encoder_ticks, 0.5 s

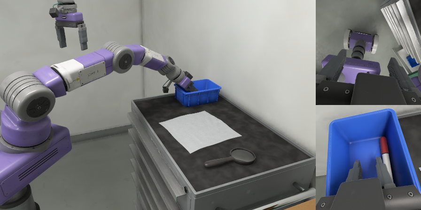R joints 14 69 -11 41 -56 31 65, 720 -464 46, 51 -50 -70, -70 -71 0, 34. L joints -47 26 -4 87 -13 81 47, 358 -65 319, 0 0 -100, 0 -100 0, 94. Torso joints 335. Camera -426 -787 547, 82 38 -44, 41 -91 -1
2209,2838,1925,2516,1409,2401,2782,34,1508,2343,2003,3043,1903,2970,2586,94,335

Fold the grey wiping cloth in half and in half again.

2183,2675,1949,2683,1374,2420,2796,34,1480,2410,2023,3055,1867,2834,2581,74,335
